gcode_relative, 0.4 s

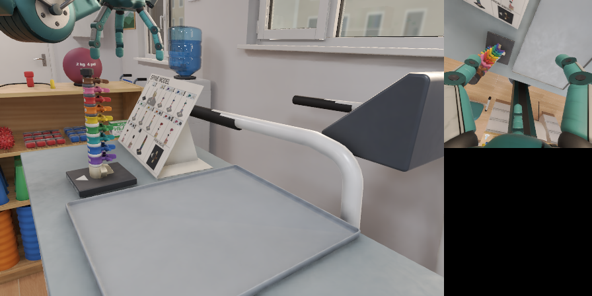R 511 293 1212, 0 0 -100, -14 -99 0, 141, tips 0 -78 153, 69 40 153, -68 39 153. Base. Camera 272 -439 1231, 55 77 -31, 82 -57 4

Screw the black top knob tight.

G91 G1 X28.5 Y-43.6 Z-6.5 A0.3 B0.2 C-11.4 S147.4
M100 (thumb) 0.0 -0.9 0.0
